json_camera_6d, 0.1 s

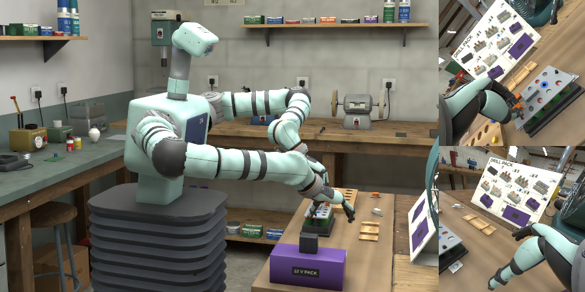R 282 179 1462, 7 76 65, 99 2 -14, 81, tips 13 -10 103, 18 89 104, 3 90 105. L 285 137 1701, 3 99 16, -96 -1 28, 7, tips 12 -28 104, 17 -47 105, 3 -48 105. Base. Camera 542, 0 -98 -18
{"right": {"position": [0.282, 0.179, 1.462], "rotation": [0.123, -0.653, 0.747, 0.990, 0.024, -0.142], "gripper": 0.081, "thumb": [0.013, -0.010, 0.103], "index": [0.018, 0.089, 0.104], "middle": [0.003, 0.090, 0.105]}, "left": {"position": [0.285, 0.137, 1.701], "rotation": [-0.282, 0.161, -0.946, -0.959, -0.014, 0.284], "gripper": 0.007, "thumb": [0.012, -0.028, 0.104], "index": [0.017, -0.047, 0.105], "middle": [0.003, -0.048, 0.105]}, "base": [0.000, 0.000, 0.000]}

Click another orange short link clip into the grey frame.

{"right": {"position": [0.283, 0.178, 1.463], "rotation": [0.123, -0.653, 0.747, 0.990, 0.024, -0.142], "gripper": 0.081, "thumb": [0.013, -0.010, 0.103], "index": [0.018, 0.089, 0.104], "middle": [0.003, 0.090, 0.105]}, "left": {"position": [0.283, 0.147, 1.702], "rotation": [-0.286, 0.161, -0.945, -0.958, -0.017, 0.287], "gripper": 0.000, "thumb": [0.014, -0.047, 0.097], "index": [0.017, -0.035, 0.100], "middle": [0.003, -0.042, 0.103]}, "base": [0.000, 0.000, 0.000]}
